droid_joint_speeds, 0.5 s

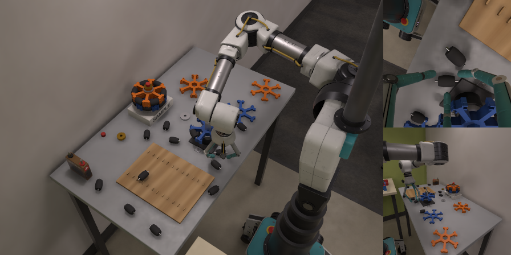R joints 98 17 -106 117 -99 90 -78, 365 -20 828, 13 -23 -97, 99 0 13, 51, tips 0 -32 199, 27 16 200, -28 16 199. Torso joints 304. Base. Camera 15 735 1931, 35 -55 -76, -84 -54 0

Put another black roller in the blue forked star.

[-0.02, 0.00, -0.02, -0.01, -0.03, -0.01, 0.00, 0.81, 0.000, 0.013, 0.000, -0.014, -0.010, 0.000, 0.009, -0.005, 0.000, 0.000, 0.000, 0.000, 0.000]
